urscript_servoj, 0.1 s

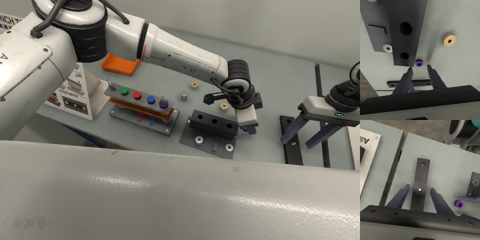R joints 88 73 -106 108 -86 85 -140, 335 -372 38, -27 3 -96, 11 99 0, 72. L joints 90 -7 -112 83 -90 38 5, 388 -224 40, 4 -50 -86, 100 7 0, 50. Torso joints 409. Base. Head 5 62. Camera 134 6 508, 47 4 -88, 9 -100 0
servoj([1.5372, 1.2748, -1.8429, 1.8836, -1.4951, 1.4885, -2.4359]) # right
rq_move(112) # right
servoj([1.5690, -0.1249, -1.9560, 1.4438, -1.5710, 0.6638, 0.0902]) # left
rq_move(156) # left
set_torso([0.409])
set_base([0.000, 0.000, 0.0000])
set_head([0.0870, 1.0833])

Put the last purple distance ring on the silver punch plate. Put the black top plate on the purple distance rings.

servoj([1.5070, 1.2653, -1.8520, 1.8679, -1.5124, 1.4534, -2.4420]) # right
servoj([1.5410, -0.1300, -1.9770, 1.4281, -1.5929, 0.6433, 0.0911]) # left
set_base([0.000, 0.000, 0.0002])
